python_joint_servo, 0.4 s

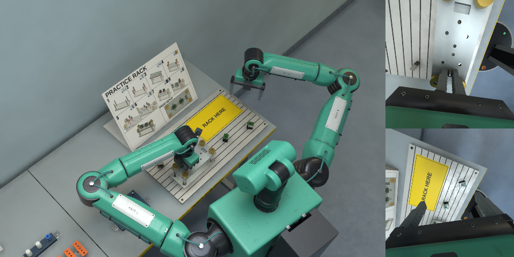R joints 117 61 -99 110 -73 99 -81, 513 -327 193, 0 1 -100, -76 -65 -1, 110. L joints 98 29 -89 123 -81 90 14, 419 53 90, 0 0 -100, -99 -17 0, 11. Torso joints 543. Base. Camera -269 593 1616, 44 -36 -82, -59 -81 4
right.servo_j([2.045, 1.069, -1.720, 1.925, -1.267, 1.734, -1.407])
right.gripper.move(0.110)
left.servo_j([1.716, 0.500, -1.547, 2.151, -1.414, 1.579, 0.250])
left.gripper.move(0.011)
torso.move(0.543)
base.move(0.000, 0.000, 0.000)

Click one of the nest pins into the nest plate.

right.servo_j([2.046, 1.070, -1.720, 1.926, -1.267, 1.735, -1.407])
left.servo_j([1.717, 0.495, -1.547, 2.148, -1.411, 1.581, 0.252])
left.gripper.move(0.025)
